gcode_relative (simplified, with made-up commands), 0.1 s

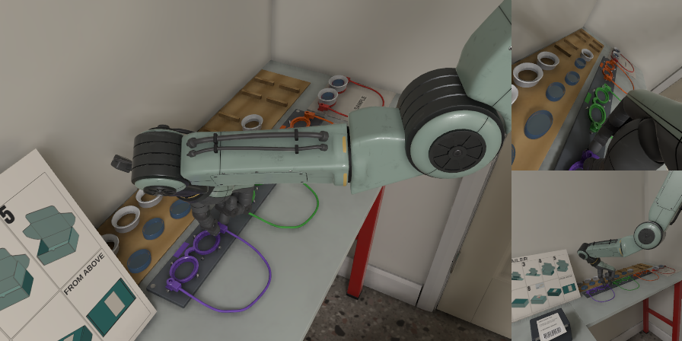R 557 88 782, -1 0 -100, -11 -99 0, 2, tips 19 41 148, 22 70 151, 8 54 76, -14 51 68. Base. Camera 218 587 1428, 36 -66 -66, -88 -47 0

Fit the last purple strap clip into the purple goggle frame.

G91 G1 X0.0 Y0.0 Z0.0 A0.0 B0.0 C0.0 S5.0
M100 (thumb) -0.2 -3.2 -0.1
M100 (index) -0.9 2.9 0.2
